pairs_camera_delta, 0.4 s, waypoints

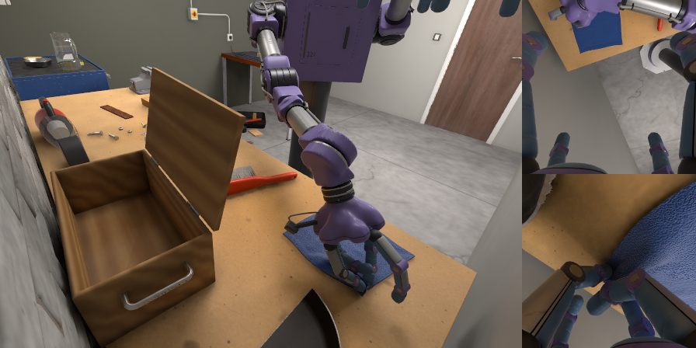R 206 219 527, 29 95 12, 79 -30 53, 3, tips 0 -8 178, -23 0 138, -2 15 180, -72 0 179. L 290 -293 439, -5 84 54, -92 -25 30, 195, tips 0 110 179, 110 0 179, 0 -110 179, -110 0 179. Camera 478, 5 -84 -54

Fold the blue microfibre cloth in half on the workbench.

R: position x=-3 y=-9 z=-3 grip=-3 thumb thumb_x=+0 thumb_y=+5 thumb_z=-3 index index_x=+0 index_y=+0 index_z=+0 middle middle_x=+2 middle_y=-12 middle_z=-6 ring ring_x=+0 ring_y=+0 ring_z=+0 | L: position x=+0 y=+0 z=+0
